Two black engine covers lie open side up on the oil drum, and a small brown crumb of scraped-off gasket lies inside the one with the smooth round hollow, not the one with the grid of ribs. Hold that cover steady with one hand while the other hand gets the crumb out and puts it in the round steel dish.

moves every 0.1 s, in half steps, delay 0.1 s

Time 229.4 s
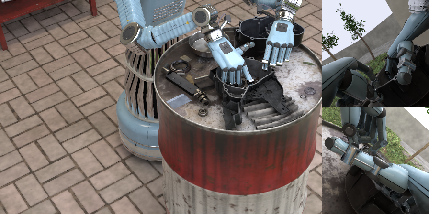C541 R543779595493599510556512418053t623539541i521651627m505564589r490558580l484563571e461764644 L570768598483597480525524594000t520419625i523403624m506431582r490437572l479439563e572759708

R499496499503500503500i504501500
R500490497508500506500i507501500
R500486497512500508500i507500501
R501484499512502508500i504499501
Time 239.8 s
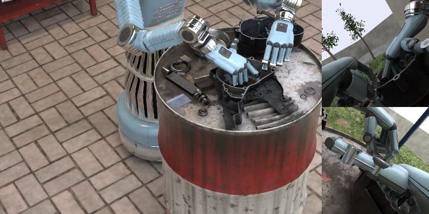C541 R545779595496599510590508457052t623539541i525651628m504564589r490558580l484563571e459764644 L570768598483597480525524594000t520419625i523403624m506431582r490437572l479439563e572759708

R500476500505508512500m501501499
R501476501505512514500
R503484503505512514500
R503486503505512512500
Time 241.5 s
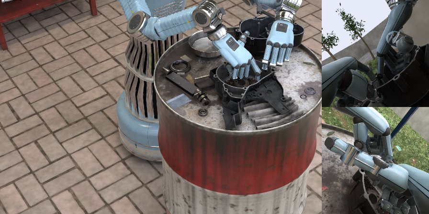C541 R546774596483597519581525446053t623539541i525651628m505564588r490558580l484563571e467754643 L570768598483597480525524594000t520419625i523403624m506431582r490437572l479439563e572759708

R500508494497490494500
R500508494499490493500
R500510494498490491500
R500510497496490493500
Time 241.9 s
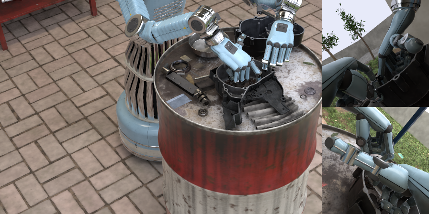C541 R546775594487598516586519452053t623539541i525651628m505564588r490558580l484563571e465756643 L570768598483597480525524594000t520419625i523403624m506431582r490437572l479439563e572759708

R499514499496492493500
R497516500496494493500
R499512501
hold
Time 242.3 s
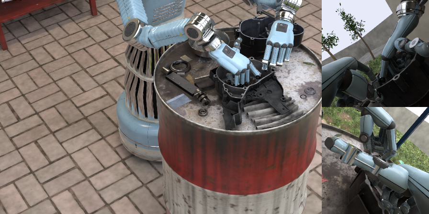C541 R546779594491599512589513457053t623539541i525651628m505565588r490558580l484563571e463760644 L570768598483597480525524594000t520419625i523403624m506431582r490437572l479439563e572759708

hold
Ri501500499
hold
R500500503501496499500
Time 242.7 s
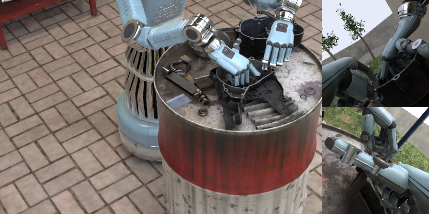C541 R546779594491599512589514457053t623539541i525650627m505564588r490558580l484563571e463760644 L570768598483597480525524594000t520419625i523403624m506431582r490437572l479439563e572759708

R501500504501494499500
R503500503500494500500
R503498500500494500500
R500498500501494499500
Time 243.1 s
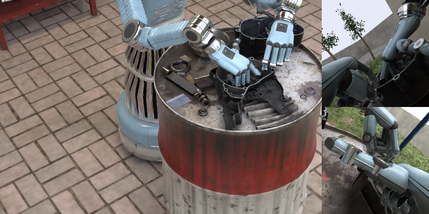C541 R546779594491599513592513462053t623539541i525651627m505564588r490558580l484563571e463760644 L570768598483597480525524594000t520419625i523403624m506431582r490437572l479439563e572759708

R500500500501492499500
R500500500500492500500
R501498499500494500500
R501498501501494499500
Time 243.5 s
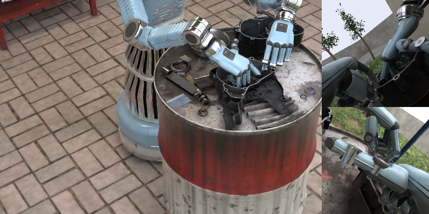C541 R546779594491599513593513466053t623539541i525651627m505564588r490558580l484563571e465759644 L570768598483597480525524594000t520419625i523403624m506431582r490437572l479439563e572759708

R501500501501494499500
R500500500499494499500
R500498500499494499500
R500500500500496500500
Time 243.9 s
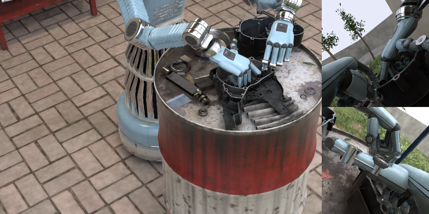C541 R547779594491599512595512471053t623539541i525651627m505564588r490558580l484563571e465758644 L570768598483597480525524594000t520419625i523403624m506431582r490437572l479439563e572759708

R500500500
hold
hold
R500498500500496500500
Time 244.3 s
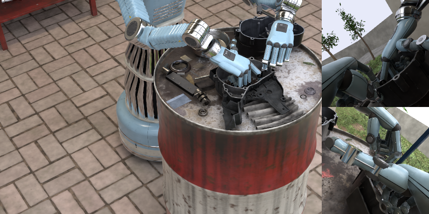C541 R547779594491599512595512472053t623539541i525651627m505564588r490558580l484563571e466758644 L570768598483597480525524594000t520419625i523403624m506431582r490437572l479439563e572759708

R500498500501494499500
R500498500501494499500
R500500500500494500500
R500500500500494500500
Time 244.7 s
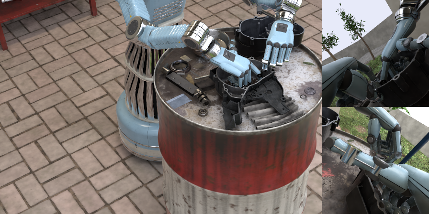C541 R547779593491599513596512476053t623539541i525651627m505564588r490558580l484563571e467756644 L570768598483597480525524594000t520419625i523403624m506431582r490437572l479439563e572759708

R500500500500492500500
R500498500501492499500
R500498500501494499500
R500498500499494499500
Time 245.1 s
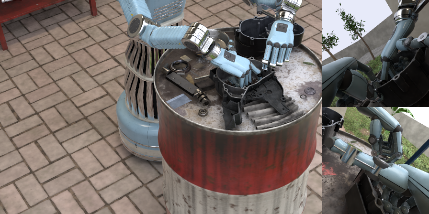C541 R547779593491599513598511482053t623539541i525651627m505565588r490558580l484563571e469755644 L570768598483597480525524594000t520419625i523403624m506431582r490437572l479439563e572759708

R501500501499494499500
R501500501500494500500
R499500501501494499500
R499498501501492499500
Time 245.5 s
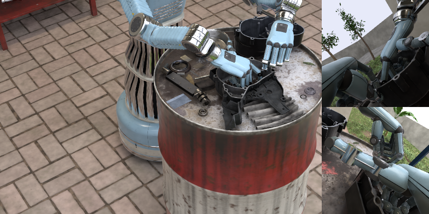C541 R547779593491599513599510486053t623539541i525651627m505565588r490558580l484563571e470753644 L570768598483597480525524594000t520419625i523403624m506431582r490437572l479439563e572759708

R500498500500492500500
R501498501500494500500i499500501
R499500501500494500500
R499498501501494499500
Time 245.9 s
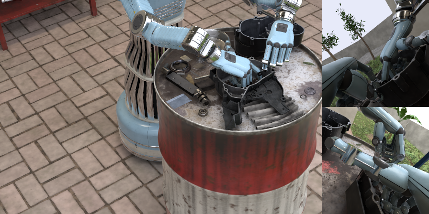C541 R547779593491599512599510492053t623539541i525651627m505564588r490558580l484563571e472751644 L570768598483597480525524594000t520420625i523403624m506431582r490437572l479439563e572759708

R500498503501494499500
R498498504500494500500
R498498504500494500500
hold
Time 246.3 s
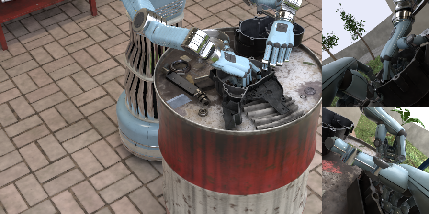C541 R546779594491599513599510497053t623539541i525651628m505564588r490558580l484563571e473749645 L570768598483597480525524594000t520419625i523403624m506431582r490437572l479439563e572759708

R500498503500498500500
R499500501
hold
R500498500
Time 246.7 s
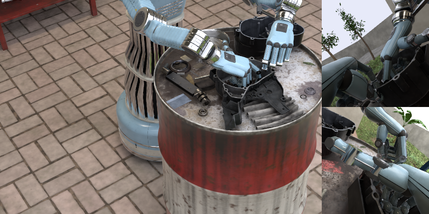C541 R546779594491599513600509498053t623539541i525651628m505565588r490558580l484563571e474749645 L570768598483597480525524594000t520419625i523403624m506431582r490437572l479439563e572759708

R501494501499506501500
R504488502498510504500
R504486502500512506500
R507486505501512507500
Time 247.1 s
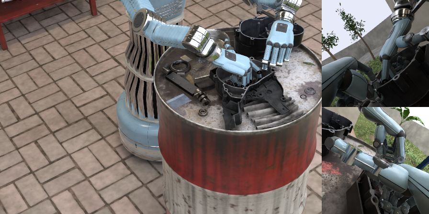C541 R547777594489599513599512491053t623539541i525651628m505565588r490558580l484563571e473749645 L570768598483597480525524594000t520419625i523403624m506431582r490437572l479439563e572759708

R505488506500510508500
R508486506500510508500
R508484506500510508500
R510484505501508507500
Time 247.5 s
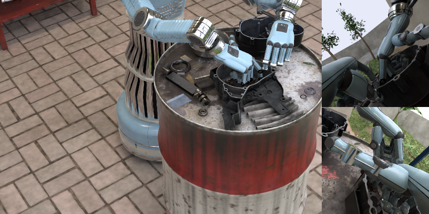C541 R547775595483598514597519484051t623539541i525648629m505564588r490558580l484563571e473748645 L570768598483596480525524594000t520420625i523403624m506431582r490437572l479439563e572759708

R508486503
R499500501499498499500 L499498501500500500500
hold
hold
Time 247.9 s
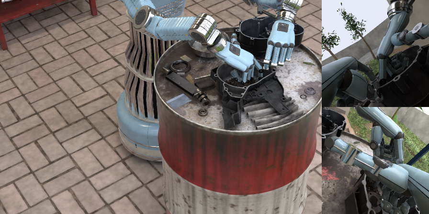C541 R547775595482597514597520483052t623539541i525649628m505564588r490558580l484563571e474748645 L571767598483596480524524594000t519420626i523403624m506431582r490437572l479439563e572759709

hold
R501498501 L499500501
R497496500500504497500
R489488497499510496500
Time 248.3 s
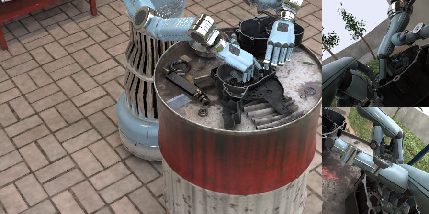C541 R547775595483598514596519482052t623539541i525649628m505565588r490558580l484563571e473749645 L571767598483596480525524594000t519420626i523403624m506431582r490437572l479439563e572759708

R482476492499518496500
R486464491500524500500
R492458491500526506500
R498454489501526507500
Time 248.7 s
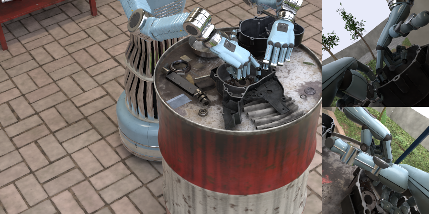C541 R545768593485598516592519466053t623539541i525651628m505565588r490558580l484563571e469748644 L571768598483596480525524594000t519420626i523403624m506431582r490437572l479439563e572759708

R499454487501524507500
R502454487500524508500
R503458489500524508500
R502464490500520506500
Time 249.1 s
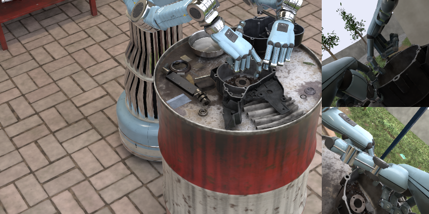C541 R545758590483597520583525450053t623539541i525651628m505565588r490558580l484563571e474738645 L571768598483597480525524594000t519420626i523403624m506431582r490437572l479439563e572759708

R500472492500514506500
hold
hold
hold
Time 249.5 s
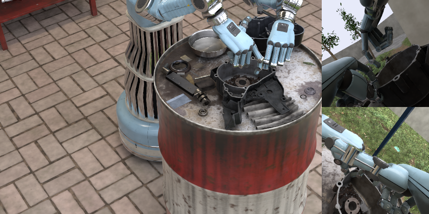C541 R545755589482596521579527445053t623539541i525651628m505565588r490558580l484563571e477734647 L571768598483597480525524594000t519420626i523403624m506431582r490437572l479439563e572759708

hold
Lt500499499i500502499
Lt500499500i500501500l501500500
R499498501500502500500 Lt500501500i500499500l500501500
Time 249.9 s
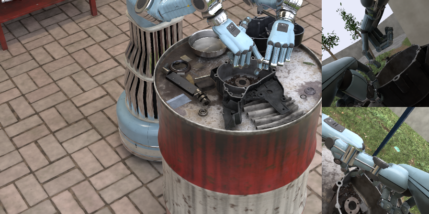C541 R545755589482596521579527445053t623539541i525651628m505565588r490558580l484563571e477734646 L571768598483597480525524594000t519420626i523403624m506431582r490437572l479439563e572759708

Lt500504500i500496500l500501500
Lt500502500l501500500
Lt500502500l501499500
L500494500t499506501i500495501
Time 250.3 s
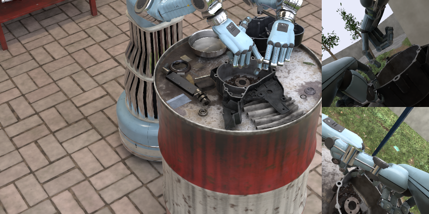C541 R545755589482596521578527444053t623539541i525651628m505565588r490558580l484563571e476734646 L571768598483596480525524594000t520423626i523399624m507431582r490437572l479439563e572759708

L501478501t497507501i497493502l501500500
L503464503i495493503
L507462507t498503500
L507472510i497498501
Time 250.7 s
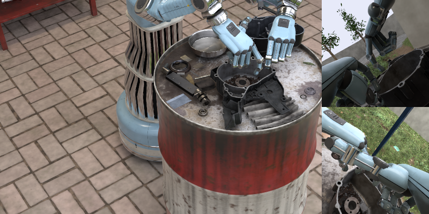C541 R545755589482596521579527444053t623539541i525651628m505565588r490558580l484563571e476734646 L571762599483596480525524594001t517429627i519392627m507431582r490437572l479439563e572755708

L504486507i497499500
Lt499502500
hold
Lt500501500
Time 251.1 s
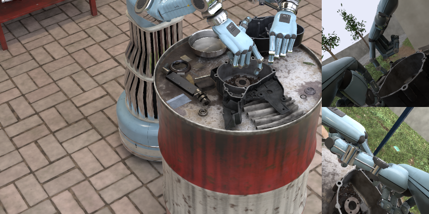C541 R545755589482596521579527444053t623539541i525651628m505565588r490558580l484563571e477734646 L572760600483596480525524594003t516431626i516391627m507431582r490437572l479439563e573755708

Lt500499502i501495501
Lt500497500
Lt499501500i501495500
Lt499501500i501495500
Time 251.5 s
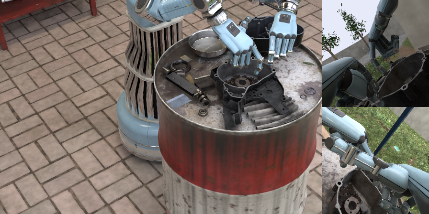C541 R545755589482596521579527444053t623539541i525651628m505565588r490558580l484563571e477734646 L572760600483596480525524594008t517432628i517386628m507429582r490437572l479439563e573755708

Li501495500
Lt499501500i501495500
Li501495500
Lt499501500i502495500
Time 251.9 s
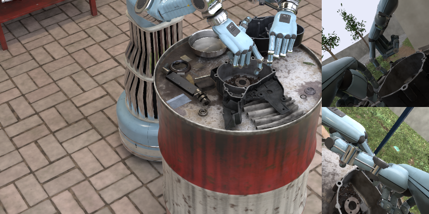C541 R545755589482596521579527444053t623539541i525651628m505565588r490558580l484563571e477734646 L572760600483596480525524594014t516435629i518380628m506430582r490437572l479439563e573755708

Lt499501500i502495500
Li502495500
Li502495500
Lt499501500i502495500
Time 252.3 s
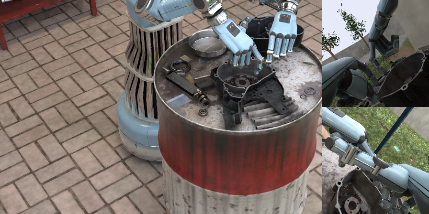C541 R545755589482596521579527444053t623539541i525651628m505565588r490558580l484563571e477734646 L572760600483596480525524594018t516437629i521374628m506430582r490437572l479439563e573755708

Li502495500
L505498506i502495500
L523500520t499501500i502495499
L538502533503502500500i501495499
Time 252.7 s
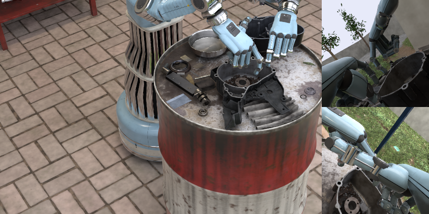C541 R545755589482596521579527444053t623539541i525651628m505565588r490558580l484563571e476734646 L574760601483597480525524594023t516438629i523368628m506430582r490437572l479439563e574756710

L543506539i501495499
L538510533503502500500t499501500i500495499
L519520515
L501524501i500497500
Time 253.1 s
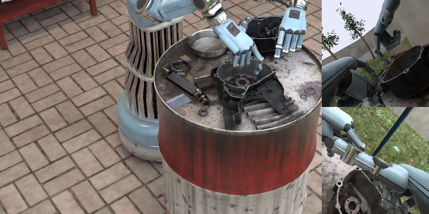C541 R545755589482596521579527444053t623539541i525651628m505565588r490558580l484563571e477734646 L582763608483597482526522594027t516439629i524362626m506430582r490437572l479439563e578758713

L496516498t499501500
hold
R501498501 Li500499500
Li500499500
